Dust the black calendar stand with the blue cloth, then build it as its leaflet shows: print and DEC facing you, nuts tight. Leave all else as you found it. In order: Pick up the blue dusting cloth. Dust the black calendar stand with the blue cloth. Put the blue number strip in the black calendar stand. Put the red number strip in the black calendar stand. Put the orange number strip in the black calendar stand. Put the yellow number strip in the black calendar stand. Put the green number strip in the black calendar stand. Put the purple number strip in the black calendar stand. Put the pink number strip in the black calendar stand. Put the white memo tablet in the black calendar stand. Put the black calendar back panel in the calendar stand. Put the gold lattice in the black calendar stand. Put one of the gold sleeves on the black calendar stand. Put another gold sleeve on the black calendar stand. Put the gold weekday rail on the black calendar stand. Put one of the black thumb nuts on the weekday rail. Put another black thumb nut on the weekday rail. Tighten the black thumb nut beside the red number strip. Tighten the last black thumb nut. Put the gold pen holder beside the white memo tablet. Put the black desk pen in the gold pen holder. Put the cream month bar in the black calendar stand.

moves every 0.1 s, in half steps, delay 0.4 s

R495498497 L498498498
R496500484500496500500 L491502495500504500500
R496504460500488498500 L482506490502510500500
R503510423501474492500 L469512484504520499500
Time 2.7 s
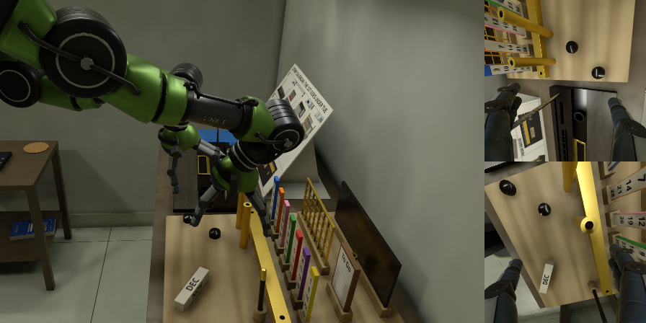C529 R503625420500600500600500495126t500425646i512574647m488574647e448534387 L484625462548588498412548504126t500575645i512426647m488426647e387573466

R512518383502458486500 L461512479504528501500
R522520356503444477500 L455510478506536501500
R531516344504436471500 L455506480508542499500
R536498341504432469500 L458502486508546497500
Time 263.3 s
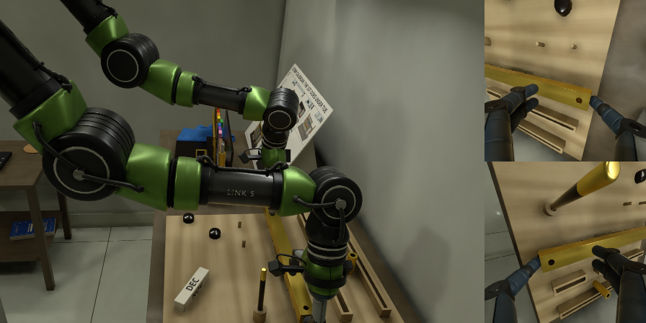C529 R537636386495592540487460591081t500453646i512551647m488551647e452565375 L527636456506592460486540591081t500547646i512448647m488449647e442560474

R500432500498502500500 L490434501
R508418517498520498500 L456438486506498497500
R519414536496540499500 L415454468509498495500
R530420556494558499500 L370474454515496492500
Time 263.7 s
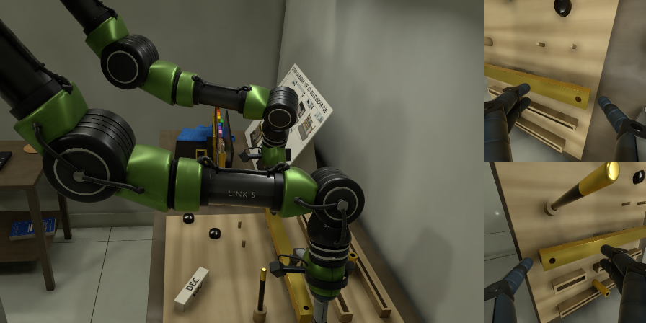C529 R538635385494591541487459590103t500440647i512561647m488560647e452565375 L527635457506591459486541590104t500560647i512440647m488440647e441561474

R536426568494570499500 L342488454517496490500
R539442575494576501500 L326496470516496488500
R540458581494580501500 L323500493516496486500
R539480591496580501500 L328502528516496484500
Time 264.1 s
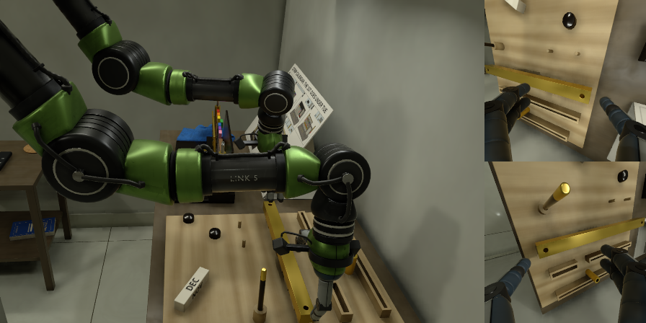C529 R539624386498592540494460591105t500438645i512561647m488561647e452565375 L522626455508592461486539591105t500562646i512440647m488439647e434566474

R537498602496580501500 L337502561516496484500
R528520611498580502500 L347502590516496482500
R513536617499580504500 L356502607516498482500
R485550607497582506500 L359500615515498480500
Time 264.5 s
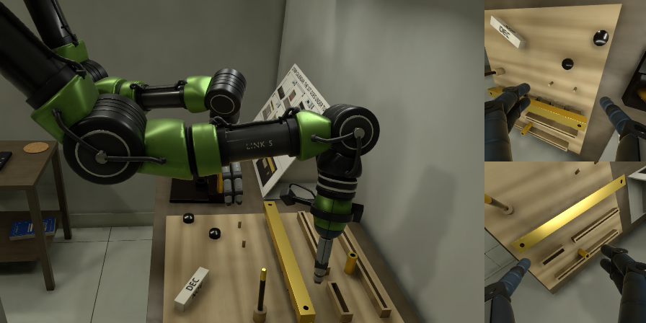C529 R545614397513593535530463588105t500438645i512561647m488561647e458560381 L498625450515594470487532594105t500562646i512440647m488439647e409578474

R454554587495582509500 L361498615515500478500
R421554558496580513500 L358496611515500478500
R400554532496576515500 L356494607517500477500
R401552512498562514500 L353492602519498479500
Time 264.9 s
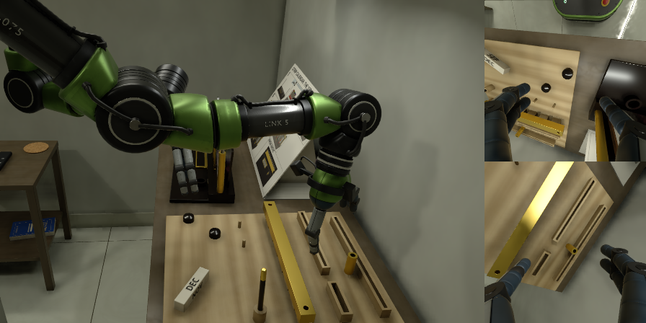C529 R551616414525594524565465568105t500438645i512561647m488561647e465552390 L474625461525595479487525596105t500562646i512440647m488439647e381582482

R417550500498548512500 L352490600520498481500
R447536495499528508500 L354488597522496485500
L360488594523494489500
R490506497 L380488580521492491500
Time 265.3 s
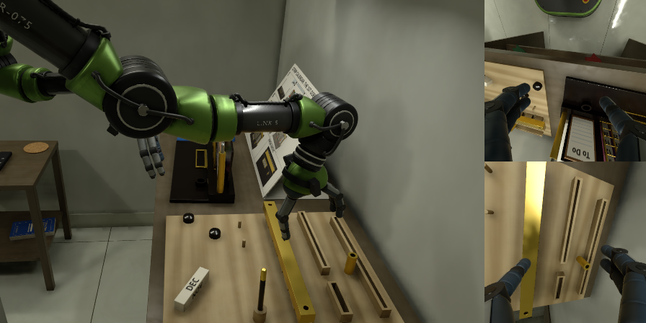C529 R540626426527596508591472530105t500438645i512561647m488561647e460555396 L449625482537592487490518598105t500562646i512440647m488439647e342573490

R496502499 L404490562519494491500
L439494537513496494500
L466496517
hold
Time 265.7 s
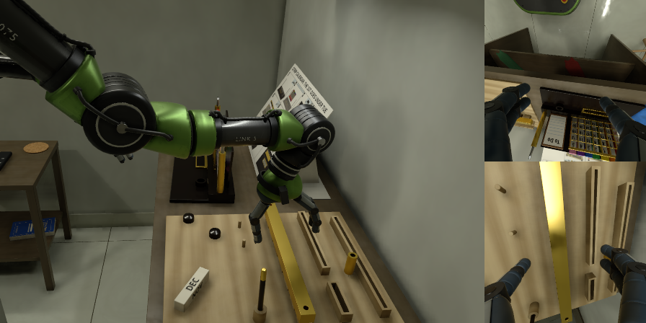C529 R532631425524597503596476515105t500438645i512561647m488561647e456558395 L430624496544590497490509599105t500562646i512440647m488439647e322560486

hold
hold
hold
R497504494500502500500t500504500i500496500m500496500
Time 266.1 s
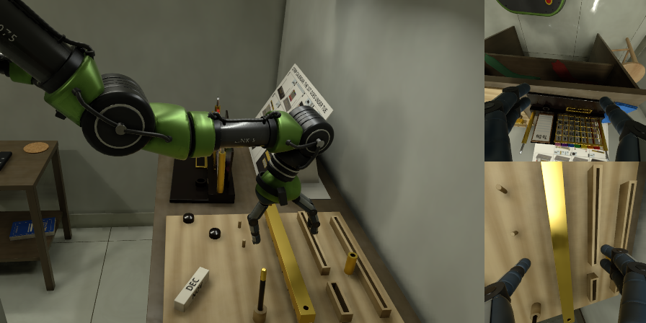C529 R531632425523597504596477515105t500438645i512561647m488561647e456559395 L418623504547588505487501599105t500562646i512440647m488439647e312550470

R497510490500502502500t500512500i500489500m500488500
R498520488t500512500i500489500m500488500
R499528490t500512500i500489500m500488500
R499536492t500512500i500489500m500488500
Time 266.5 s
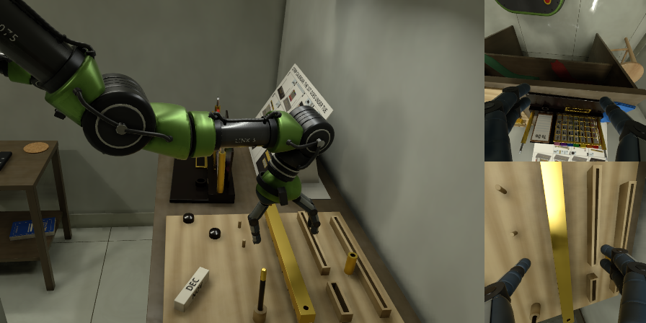C529 R531632425523597503596477515105t500438645i512561647m488561647e456559395 L417623504547588505487501599105t500562646i512440647m488439647e311549470

R497540496t500512500i500488500m500488500
R498530498t500512500i500488500m500488500
Rt500501500i500499500m500499500
Rt500510498i500493499m500492499
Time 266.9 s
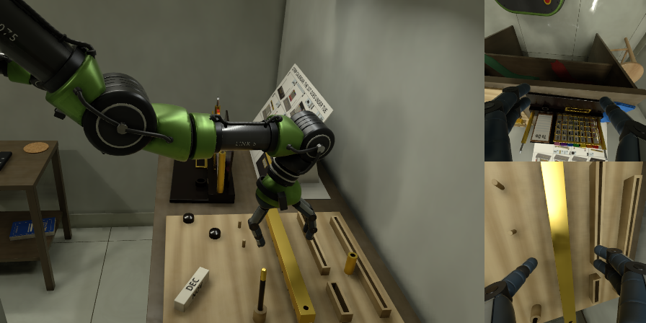C529 R531635424522597503596477514082t500450645i512550647m488549647e457558395 L417622504547588505487501599105t500562646i512440647m488439647e311549470

Rt500503500i500496500m500497500
Rt500509499i500493499m500493499
Rt500520495i500483497m500483497
Rt500503500i500497500m500497500
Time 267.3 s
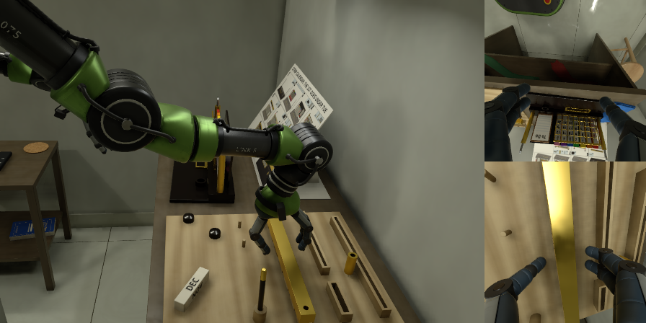C529 R531640424522597503596477514058t500463646i512538647m488537647e458557395 L417622504547588505487501599105t500562646i512440647m488439647e311549470

Rt500502501i500496501m500497501
Rt500499503i500498502m500498502
Rm500496501
Rt500504501i500495500m500495500
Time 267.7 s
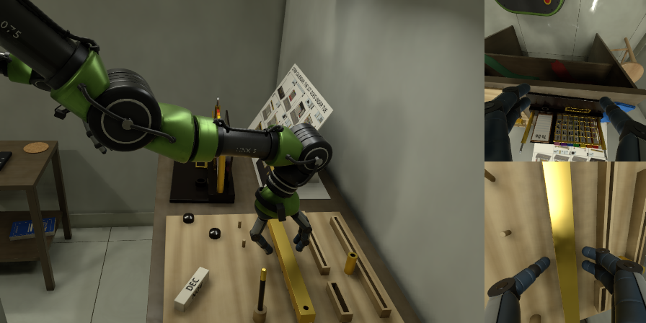C529 R531640424522597503596477514041t500472644i512531646m488530646e458557395 L417622504547588505487501599105t500562646i512440647m488439647e311549470

Rt500505500i500494500m500495500
Rt500505500i500494500m500495500
Rt500501500i500495500m500499500
Rt500505499i500497499m500496499
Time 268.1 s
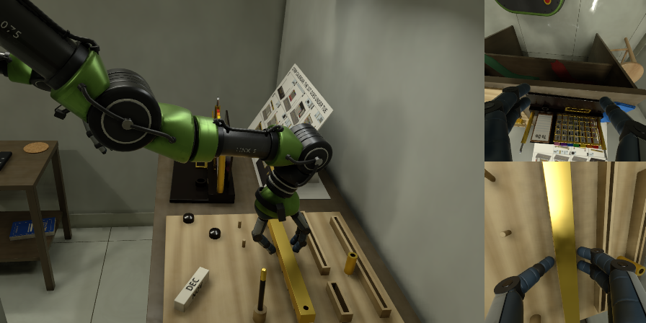C529 R531640424522597503596477514032t500476645i512525647m488524647e458557395 L417623504547588505487501599105t500562646i512440647m488439647e311549470

Rt500513495i500491497m500490497
Rt500521491i500485494m500484494
Rt500522490i500484494m500483494
Ri500483494m500482494
hold
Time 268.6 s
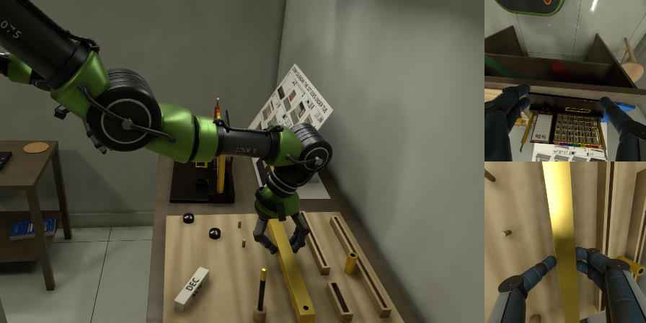C529 R531640424522597503596477514026t500478646i512521647m488522647e458557395 L417622504547588505487501599105t500562646i512440647m488439647e311549470

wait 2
R498496498
R498492498
R500484500
R501466504500496500500
R506448511500490498500
R512448531499476494500
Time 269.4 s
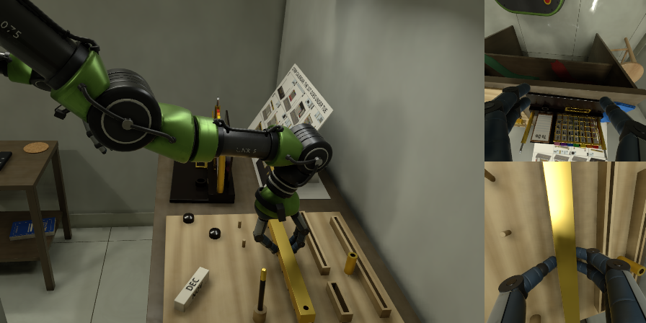C529 R531640424522597503596477514023t500481645i512520647m488520647e458557395 L417622504547588505487501599105t500562646i512440647m488439647e311549470

R521458548497464490500
R525468561496454486500
R525474565496448486500
R521476566496446486500
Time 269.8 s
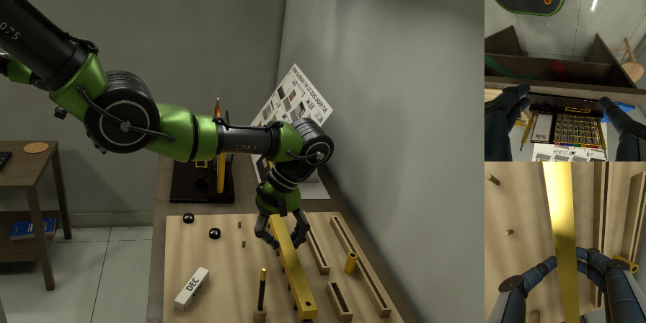C529 R532636424522597504596477516023t500481645i512520647m488520647e457557395 L417622504547588505487501599105t500562646i512440647m488439647e311549470

R517476562498446488500
R508474559496446488500
R502470556496446488500
R493466553497446490500
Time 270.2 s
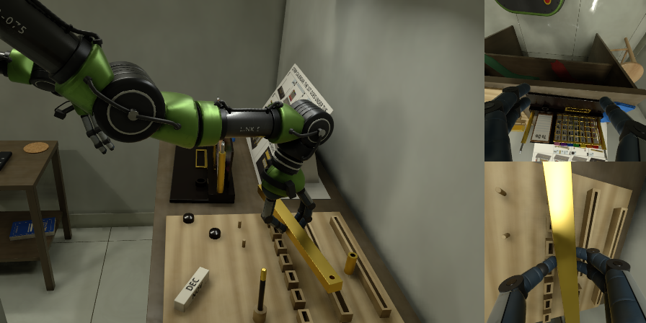C529 R535631432527596508589472536023t500481645i512520647m488520647e459554400 L417623504547588505487501599105t500562646i512440647m488439647e311549470

R487462550497444490500
R476458546495444491500
R468456543493446491500
R459452536493446493500
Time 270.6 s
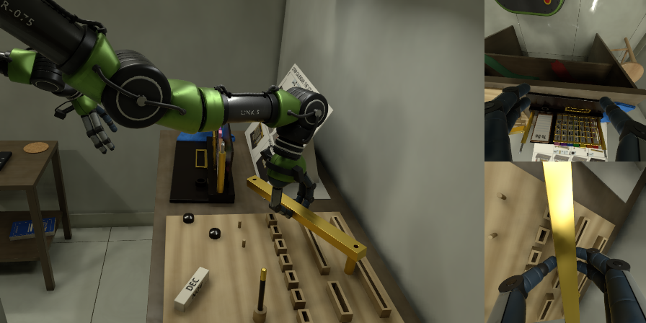C529 R538627442529594514573468561022t500481645i512520647m488520647e459552405 L417623504547588505487501599105t500562646i512440647m488439647e311549470

R452452533493446493500
R447450528493446493500
R445452524491446491500
R442454520493446491500
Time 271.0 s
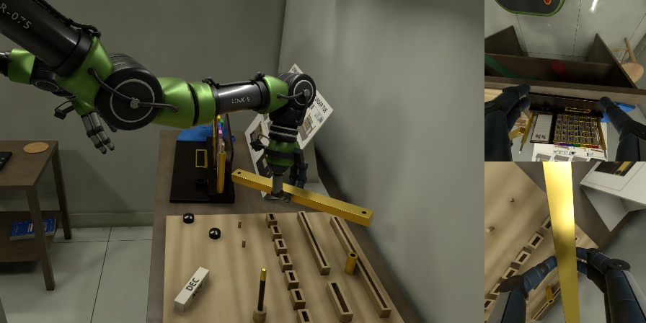C529 R535621450529593521549467580022t500481645i512520647m488520647e455554408 L417623504547588505487501599105t500562646i512440647m488439647e311549470

R442458518493446491500
R444462516495446493500
R443466514495446493500
R445470510497446492500
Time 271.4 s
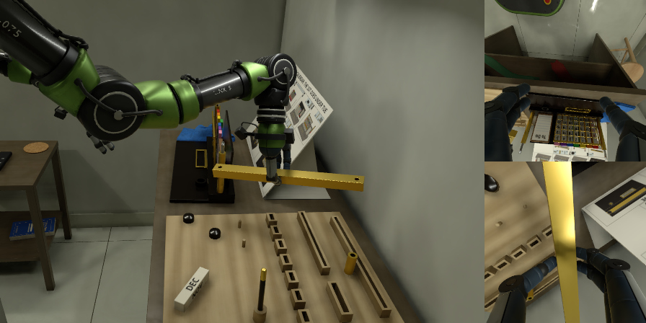C529 R528613456525593525522469592022t500481645i512520647m488520647e447560408 L417623504547588505487501599105t500562646i512440647m488439647e311549470

R445472508497444492500
R444474506497444490500
R442476504499444490500
R438476503499446490500
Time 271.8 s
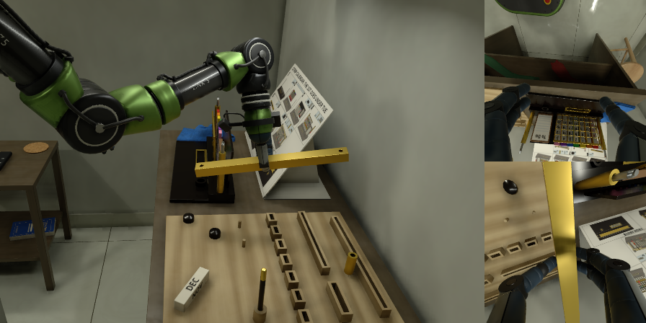C529 R519607459521593529493472596022t500481645i512520647m488520647e439566406 L417623504547588505487501599105t500562646i512440647m488439647e311549470

R436474501499446490500
R432472502499446490500
R423470501499446490500
R415468500499446490500
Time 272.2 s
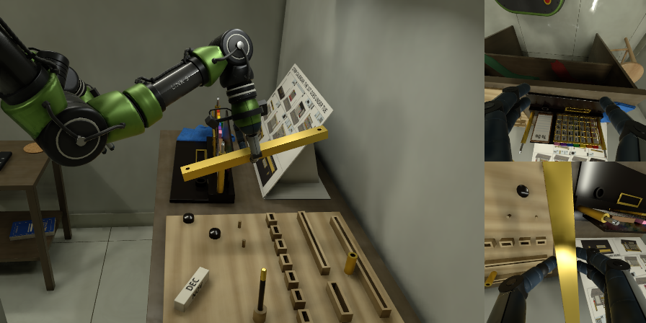C529 R510604460516593533463474589022t500481645i512520647m488520647e432570403 L417623504547588505487501599105t500562646i512440647m488439647e311549470

R405466497501446492500t500520492i500482493m500482493
R403466498501450494500
R411468496503458495500
R435478497501472496500
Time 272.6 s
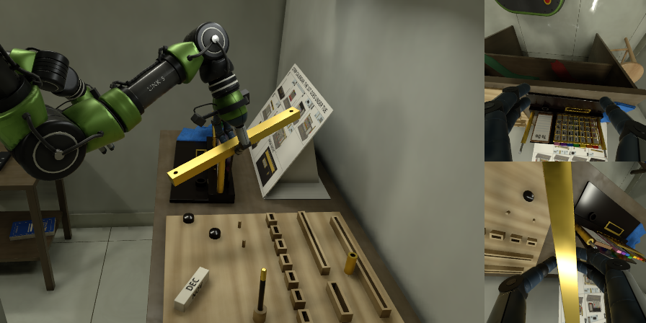C529 R500600461511593536437478575022t500481645i512520647m488520647e424575398 L417623504547588505487501599105t500562646i512440647m488439647e311549470

R463488497502484498500
R486494498
hold
hold
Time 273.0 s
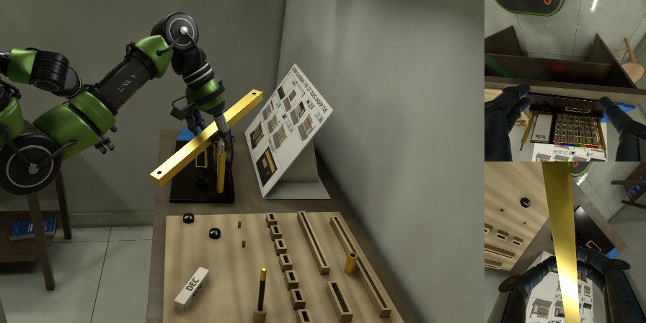C529 R485594461504592539419481555022t500481645i512520646m488520646e416578392 L417622504547588505487501599105t500562646i512440647m488439647e311549470

hold
hold
hold
R499500496
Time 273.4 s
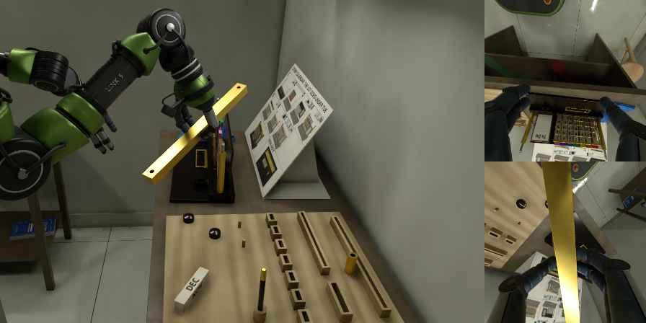C529 R480593461502592539415481549022t500481645i512520646m488520646e414579390 L417622504547588505487501599105t500562646i512440647m488439647e311549470

hold
hold
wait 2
B501506500
B502517500
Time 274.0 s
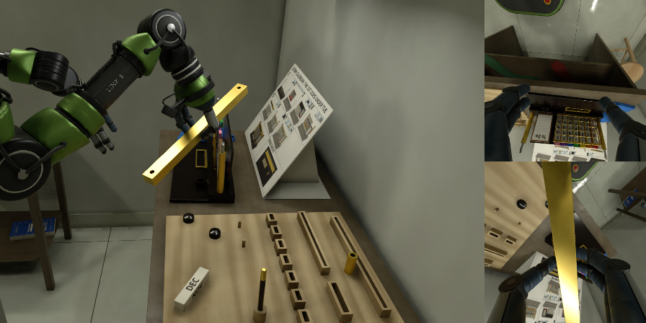C529 R480593460502592539415481549022t500481645i512520646m488520646e414579390 L417622504547588505487501599105t500562646i512440647m488439647e311549470

B503530500
R499500510500500500500 B504541500
B506551500
B507557500
B507561500
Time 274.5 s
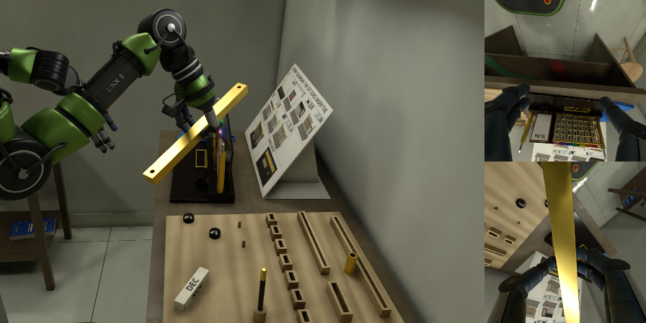C529 R480593462502592540415481549022t500481645i512520646m488520646e414579393 L417622506547588506487500599105t500562646i512440647m488439647e311549473

B507561500
B506560500
B506555500
B505548500
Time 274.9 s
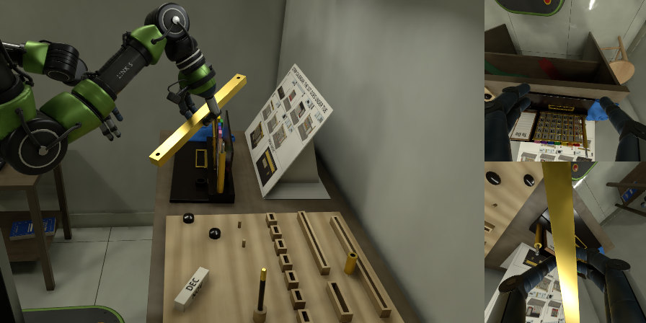C529 R480593483502592540415481549022t500481645i512520646m488520646e413579413 L417622527547588505487501599105t500562646i512440647m488439647e311549493

B505539500
B503528500
B502515500
hold
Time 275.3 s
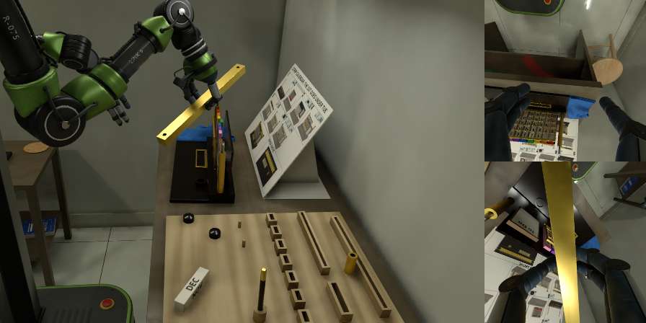C529 R479593509502592540415481549022t500481645i512520646m488520646e412579438 L416623552547588505487501599105t500562646i512440647m488439647e310549518

hold
hold
hold
hold
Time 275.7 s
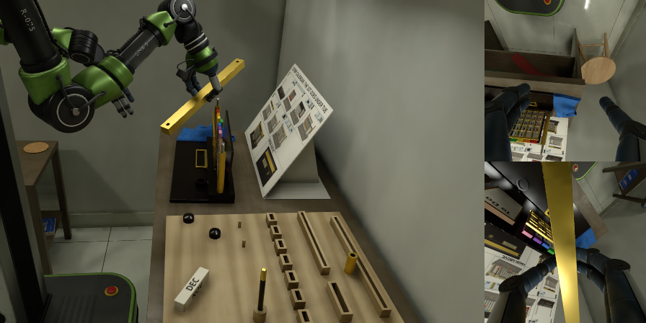C529 R479593522502592539415481549022t500481645i512520646m488520646e412579450 L415623566547588505487501599105t500562646i512440647m488439647e309549532

hold
hold
hold
hold
